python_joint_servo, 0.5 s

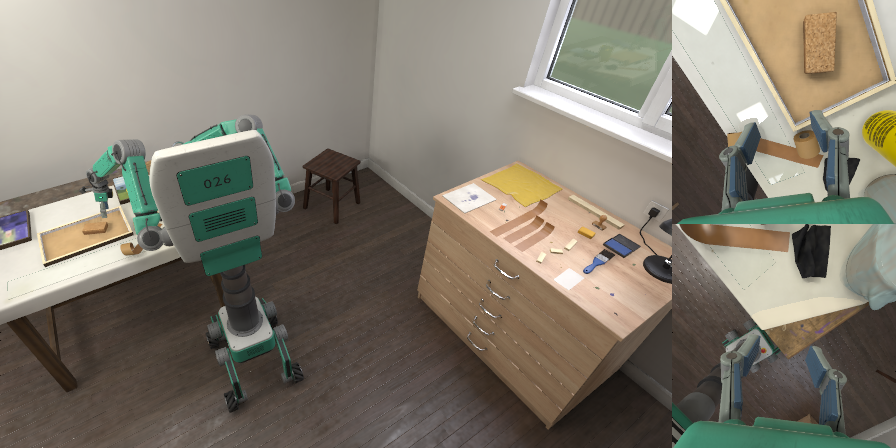R joints 146 -4 57 98 -30 -51 22, 391 83 1074, 7 18 -98, 72 -69 -7, 58. L joints 144 -5 -31 103 18 -43 47, 481 485 1005, 2 18 -98, 99 -15 0, 62. Torso joints 280. Base. Camera -1450 166 2310, 68 -34 -66, -44 -90 1
right.servo_j([2.545, -0.065, 0.993, 1.714, -0.526, -0.891, 0.376])
right.gripper.move(0.058)
left.servo_j([2.520, -0.095, -0.533, 1.797, 0.310, -0.753, 0.820])
left.gripper.move(0.062)
torso.move(0.280)
base.move(0.000, 0.000, 0.000)

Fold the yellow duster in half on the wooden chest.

right.servo_j([2.471, -0.056, 1.027, 1.733, -0.603, -0.825, 0.202])
right.gripper.move(0.050)
left.servo_j([2.674, -0.227, -0.429, 2.053, 0.217, -0.652, 1.045])
left.gripper.move(0.054)
